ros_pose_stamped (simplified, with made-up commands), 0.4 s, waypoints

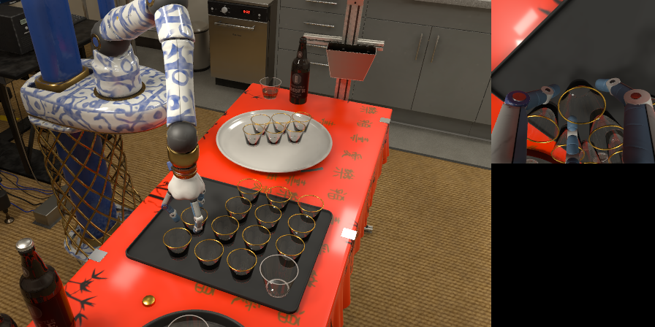R 446 -281 57, 0 0 -100, 91 41 0, 68, tips 0 -31 146, 42 23 146, -41 22 147. Base. Camera 913 -1038 865, -30 75 -58, 92 38 1
pose: {position: {x: 0.4456, y: -0.2812, z: 0.0567}, orientation: {x: -0.545, y: -0.838, z: 0.002, w: 0.000}}
gripper: {position: 0.0679}
thumb: {thumb_x: 0.0000, thumb_y: -0.0315, thumb_z: 0.1463}
index: {index_x: 0.0417, index_y: 0.0226, index_z: 0.1463}
middle: {middle_x: -0.0414, middle_y: 0.0221, middle_z: 0.1467}
base: {forward: 0.0000, left: 0.0000, turn_left: 0.000}

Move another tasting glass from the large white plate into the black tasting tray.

pose: {position: {x: 0.4460, y: -0.2796, z: 0.0822}, orientation: {x: -0.546, y: -0.838, z: 0.002, w: -0.002}}
gripper: {position: 0.1078}
thumb: {thumb_x: 0.0000, thumb_y: -0.0577, thumb_z: 0.1464}
index: {index_x: 0.0558, index_y: 0.0316, index_z: 0.1463}
middle: {middle_x: -0.0562, middle_y: 0.0320, middle_z: 0.1468}
base: {forward: -0.0001, left: 0.0003, turn_left: 0.000}
